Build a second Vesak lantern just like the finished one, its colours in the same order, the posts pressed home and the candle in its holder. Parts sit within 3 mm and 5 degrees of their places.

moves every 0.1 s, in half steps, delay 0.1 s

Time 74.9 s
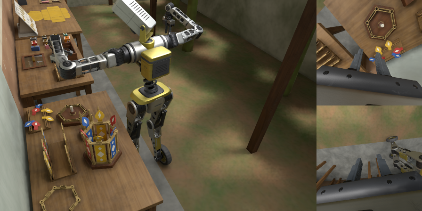C540 R524719746500600500554500416039e578696709 L347733602500600500463500407033e381691540

B502500498
B503500497
B504500497
B505500497
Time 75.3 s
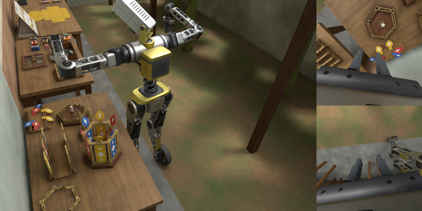C540 R525719746500600500554500416039e578696709 L346732604500600500463500407033e381691541

B506500496
B507500495
B508500495
B508500495
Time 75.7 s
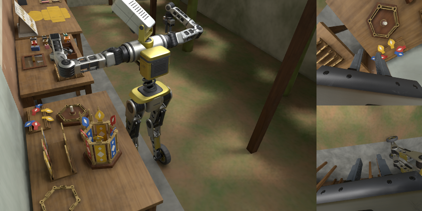C540 R525719747500600500553500415039e578696710 L345732607500600500462500408033e378691544

B509500494
B510500493
B510500493
B510500493
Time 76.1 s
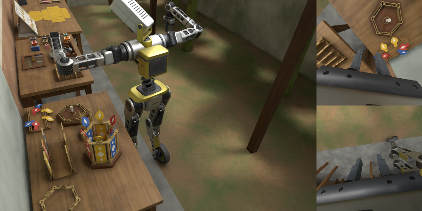C540 R525719750500600500551500414039e577696711 L342732613500600500460500408033e375691549

B510500493
B511500493
B511500493
B511500492
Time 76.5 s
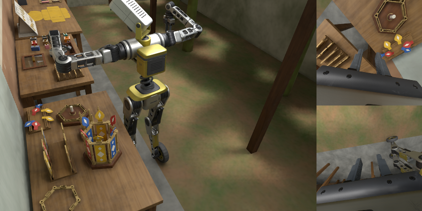C540 R525719753500600500550500413039e577696713 L340732620500600500458500409033e371691555

B511500492
B511500493
B511500493
B510500493
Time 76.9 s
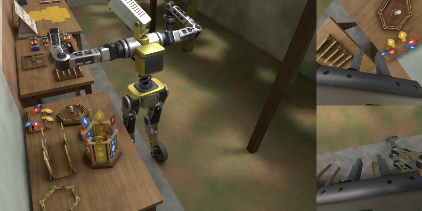C540 R525719756500600500548500412039e576696715 L337732627500600500456500410033e367691561

B510500493
B510500493
B509499494
B509499494
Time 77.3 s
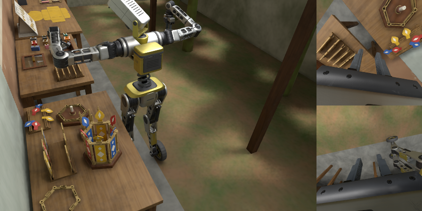C540 R526719758500600500546500411039e576696717 L335732634500600500454500411033e363691568

B508500495
B507501495
B506500496
B506500496
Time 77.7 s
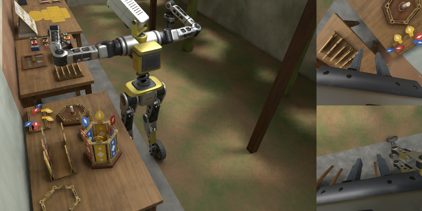C540 R526719760500600500544500410039e575696718 L333732639500600500453500412033e361691572

B505500497
B504500497
B503500498
hold
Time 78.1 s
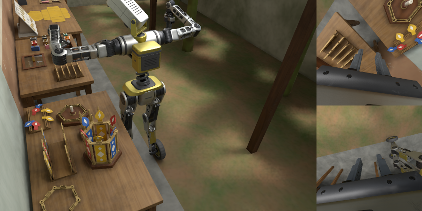C540 R526719761500600500544500410039e575696719 L332732642500600500452500412033e359691575

L500500500 B501500499
hold
hold
hold
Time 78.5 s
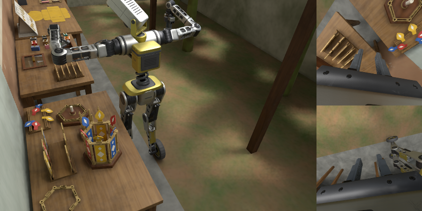C540 R527719762500600500543500410039e575696719 L332732642500600500452500412033e358691576

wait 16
R500504500 L500504500
R500516500e500516500 L500516500e500516500
R500530500e498534501 L500530500e500532500
R500544500e502542499 L500544500e500542500
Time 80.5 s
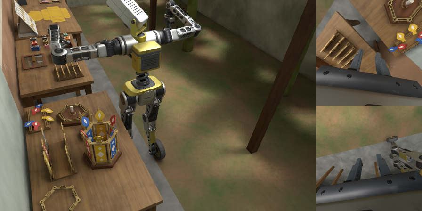C540 R527720762500600500543500410039e575697719 L332734642500600500452500412033e358692576

R500554500e505540496 L500554500e501542497
R500550500e503542497 L500550500e501544497
R500544500e500542500 L500544500e500544500
R500542500e500542500 L500542500e500544500
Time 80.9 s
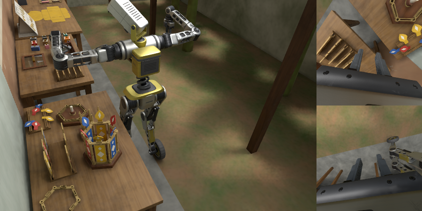C540 R526731762500600500543500410039e576706718 L332744642500600500452500412033e359701576

R500544500e500544500 L500544500e500544500
R500544500e500544500 L500544500e500544500
R500540500e498546501 L500540500e500544500
R500530500e494546507 L500530500e499544503
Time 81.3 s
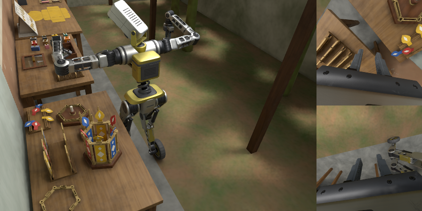C540 R526740762500600500543500410039e576715718 L332754642500600500452500412033e359710576

hold
R500502500
hold
hold
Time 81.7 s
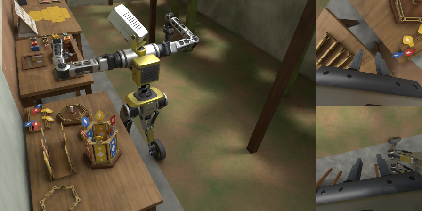C540 R526743762500600500543500410039e575721719 L332757642500600500452500412033e358716576

hold
L498502496500504500500
L497504493500508500505
L495506485497516499500
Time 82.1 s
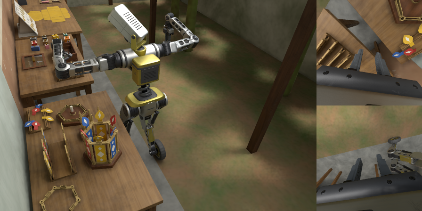C540 R526744762500600500543500410039e575721719 L332757642500600500450500413033e359716576

L493508479496524500500
L489510472496530500500
L488512468496534500500
L488514468496534500500
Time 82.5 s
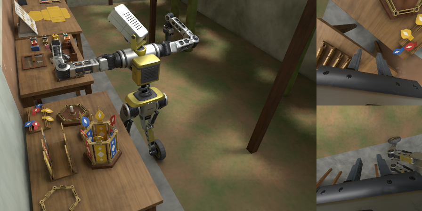C540 R526744762500600500543500410039e575721719 L330759637500600498435498424038e360715574

L488514468496534502503
L488512468496536502500
L488512468496536500505
L488512468496536500500
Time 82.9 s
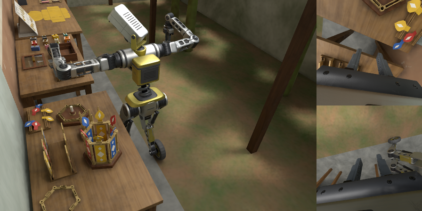C540 R527744762500600500543500410039e575721719 L328762630498600495417496444043e362714570

L488512468496536500500
L488512468496536500500
L486512469496536500504
L486512469496534500500
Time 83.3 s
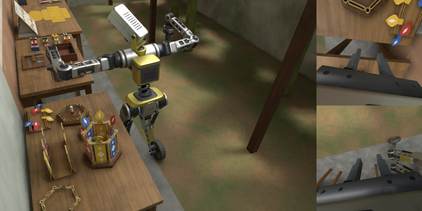C540 R526744762500600500543500410039e575721719 L325765623497600492406495468047e365713567

L488512468496534500500
L488512468496536500500
L486512469496536500504e512500488
L486512469496536500500
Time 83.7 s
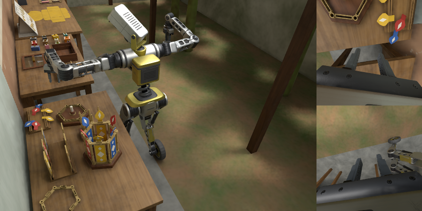C540 R526744762500600500543500410039e575721719 L322767617495599490400494493051e367711565

L488512468496536502500
L487512466496536502500
L486512469496534500504
L487512471496534500500
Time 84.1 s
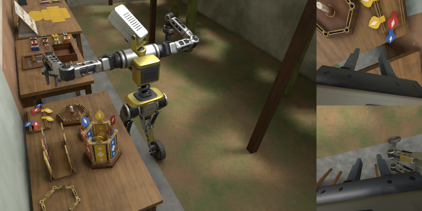C540 R527744762500600500543500410039e575721719 L319770610492599489402494520055e370710562

L486512469496536500500
L488510468496536500500
L488510468496536500504
L487512471496536500500e512502488
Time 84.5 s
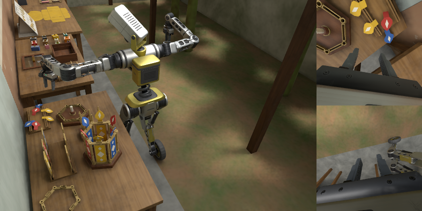C540 R526744762500600500543500410039e575721719 L316772603489599488411496545059e372709560

L486512469496536502500
L486512469496534502500
L488512468494534501504
L487512471496536500500
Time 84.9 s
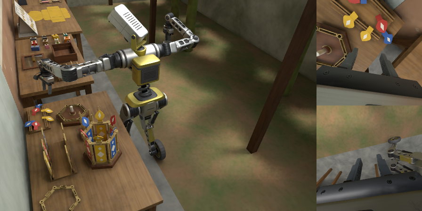C540 R526744762500600500543500410039e575720719 L313775597486598489425497566063e375709557

L486512469496536500500
L487514471496534500500
L488518475496532500503
L490528478498524501500
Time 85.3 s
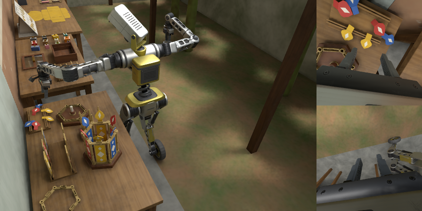C540 R526744762500600500543500410039e575720719 L310778590483598489445500583066e377708556

L494538483498518501500
L497550493
L499558498
L500558500500500500500
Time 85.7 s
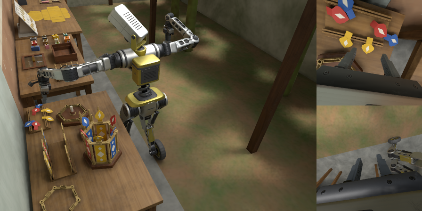C540 R527744762500600500543500410039e575720719 L309787588482598490454501589066e377708556

L502552499
L500536500e492512506
L500522500
L498510501
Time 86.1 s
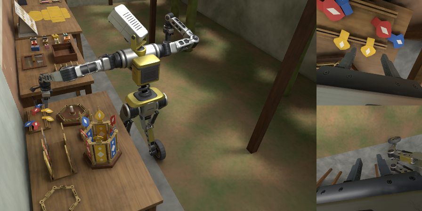C540 R526744762500600500543500410039e575721719 L309796588482598490454501589066e374710558

hold
hold
hold
L503504501
L503510501
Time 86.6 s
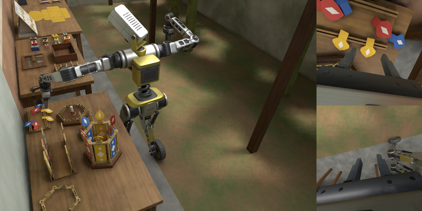C540 R526744762500600500543500410039e575721719 L309797588482598490454501589066e373711559

L503520501500502500500
L503528501
L503534501
L502536499501500502500
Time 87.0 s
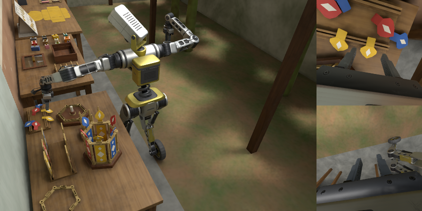C540 R526744762500600500543500410039e575721719 L310802588482598490455501589066e372711560

L502532499
L500528500
L500522500
L502518499
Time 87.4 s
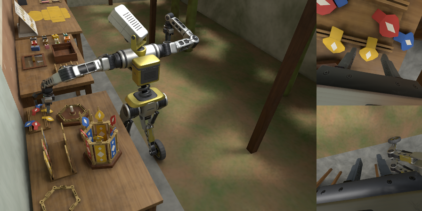C540 R526744762500600500543500410039e575721719 L310809588481598490455500589066e370712562

L500512500
L498508501
hold
hold
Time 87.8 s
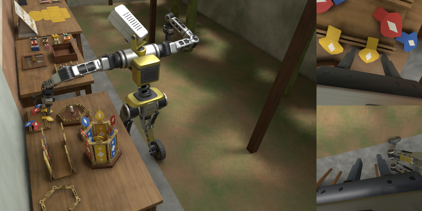C540 R526744762500600500543500410039e575721719 L310811588481598490455500589066e369713563

hold
L500500500500500500496
hold
L500500500500500500496
L500500500500500500496
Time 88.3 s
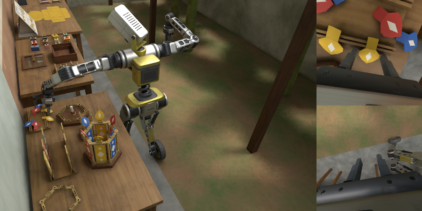C540 R526744762500600500543500410039e575721719 L310811588481598490455500589061e369713563

L500500500500500500496
L500500500500500500496
L500500500500500500496
L500500500500500500496
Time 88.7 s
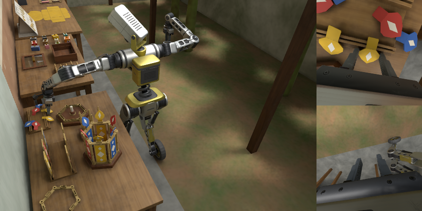C540 R526744762500600500543500410039e575721719 L310811588481598490455500589053e369713563

hold
L500500500500500500496
L500500500500500500505
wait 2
L500496500
L500490500
L502482499
L500474500
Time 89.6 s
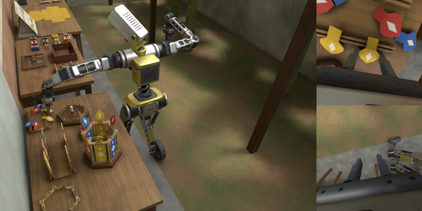C540 R526744762500600500543500410039e575721719 L310810588481598490455500589053e369713563

L500466500
L500464500
L500464500
L498470501
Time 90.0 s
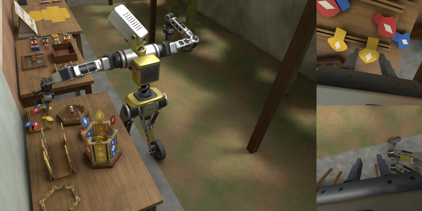C540 R526744762500600500543500410039e575721719 L310803588481598490455500589053e372711560

L500478500
L500488500e506504493
Re500502500 L500494500
Le502502499
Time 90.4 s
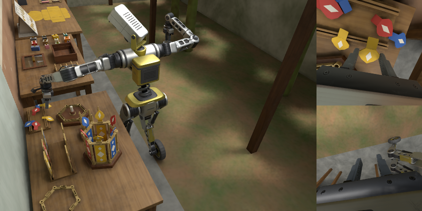C540 R527744762500600500543500410039e575720719 L310798588481598491455500589053e373710559

hold
hold
L506500504502496499500
L513502509502492499500
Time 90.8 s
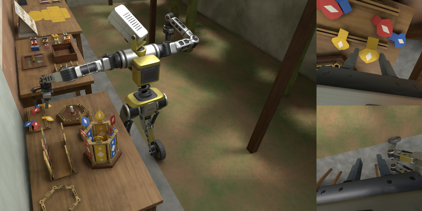C540 R526744762500600500543500410039e575721719 L310798588481598490455500589053e374711558

L524500520504486498500
L537500527505480497500
L546500534508474494500
L553500539508470494500
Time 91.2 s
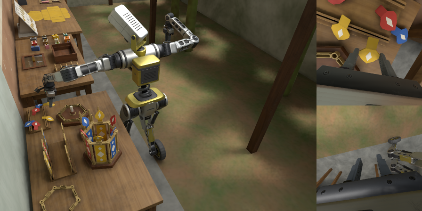C540 R526744762500600500543500410039e575721719 L316798592484598491444498583053e374710558

L554500541508468494500
L556500540511468495500e509502491
L554500541511468495500
L553500544510468493500
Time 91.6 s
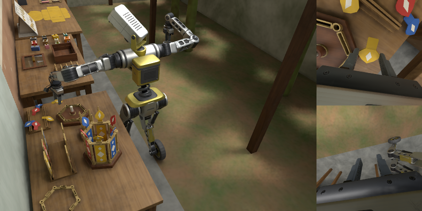C540 R526744762500600500543500410039e575721719 L328798601489599496427495568053e376709557

L553500544508468494500
L552500542508468494500
L554500541509468496500
L555500543511470495500e503508497
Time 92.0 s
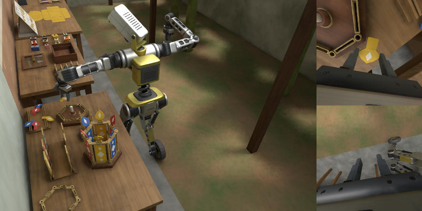C540 R527744762500600500543500410039e575720719 L339798610493600500413494548053e376709556

Re498506501 L554500541510470493500
L552500542510468493500
L554500541508468494500
L553498544509468496500
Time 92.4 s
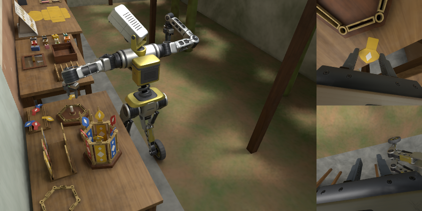C540 R526744762500600500543500410039e575721719 L351798619497600506404495526053e377711556

L553500544511468495500
L552500542510468493500
L552500542508468494500
L552502540509470496500
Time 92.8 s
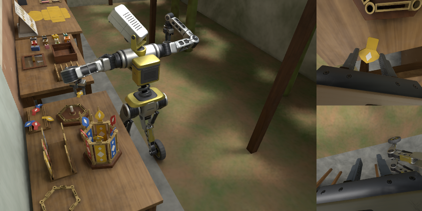C540 R526744762500600500543500410039e575721719 L362798628498599512400498503053e375712557

L543508535509474496500
L533518529506480495500
L521532517503488497500
L510542508502494499500
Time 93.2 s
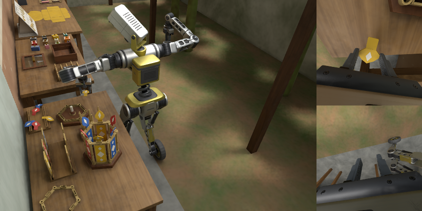C540 R526744762500600500543500410039e575721719 L370801635499599517401501486053e371714561

L503544503
L502542499
L501534497
L499526498
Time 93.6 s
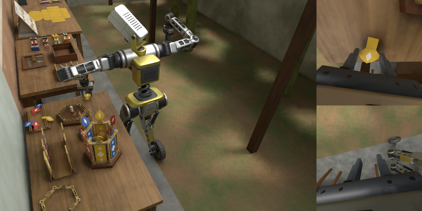C540 R526744762500600500543500410039e575721719 L371810635499599517401501484053e366716566

L500518500
L500512500
L500508500
L500506500
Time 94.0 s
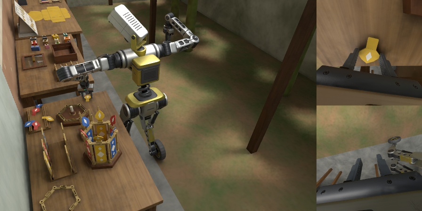C540 R526744762500600500543500410039e575721719 L371814635499599517401501484053e364717568

hold
hold
hold
L498500501500500500514
L498500501500500500511
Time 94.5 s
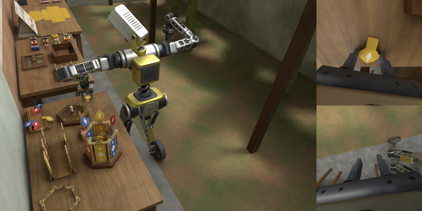C540 R526744762500600500543500410039e575721719 L371814635499599517401501484053e364717569

hold
hold
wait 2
L502494499
L502488499
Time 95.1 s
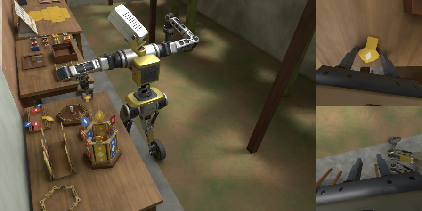C540 R526744762500600500543500410039e575721719 L371814635499599517401501484064e364717569

L497476499
L495466498
L487452495e529492467
L481440493
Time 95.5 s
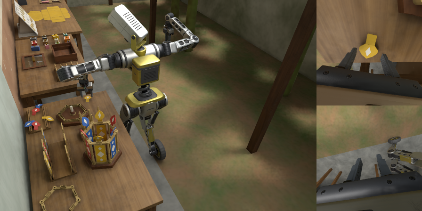C540 R526744762500600500543500410039e575721719 L370808635499599517401501484064e366715566

L472432487
L467430480498502501500
L464440475498508501500
L465456468496514500500
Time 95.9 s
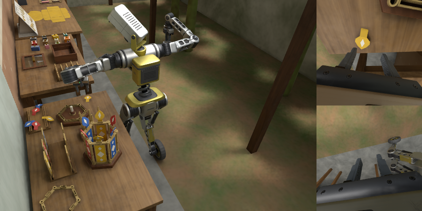C540 R526744762500600500543500410039e575721719 L364794632498599517401501485064e374712558

L464474459494522501500e526496484
L462490456490530502500
L463498453490534502500
L462500451490536502500
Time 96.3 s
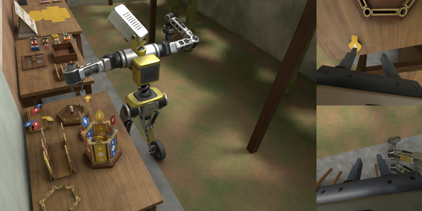C540 R527744762500600500543500410039e575721719 L357789623500599511400500503064e380711553

L464500451490536502500
L464502451488536503500
L465502452489536505500e508498494
L464500451491536504500
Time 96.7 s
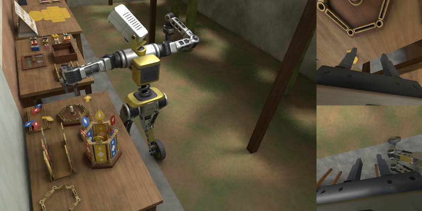C540 R526744762500600500543500410039e575721719 L349789613500600504404499529064e382709552

L464500451490536502500
L464502451488536503500
L463502453488536503500
L464500451490536502500
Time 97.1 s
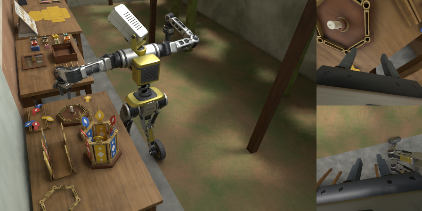C540 R526744762500600500543500410039e575720719 L341789602498600497416500554064e383708552

L464500451490536502500e505500497
L464500451488534503500
L463500453488534503500
L462500451491536504500
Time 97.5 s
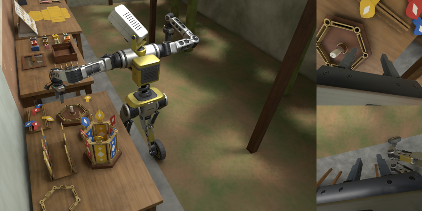C540 R526744762500600500543500410039e575721719 L333789592495599490432504573064e384707551

L461500450491536504500
L461500450490536502500
L462500451488536503500
L463500453488536503500e501502497
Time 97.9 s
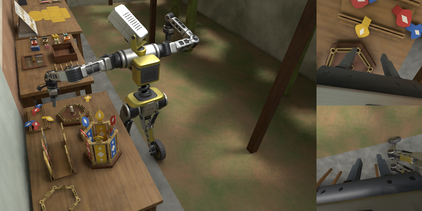C540 R526744762500600500543500410039e575721719 L325789581490598485454509588064e384706551

Re500500500 L468504455490532502500
L473510460492528502500
L483520464495520503500
L492528468496512502500
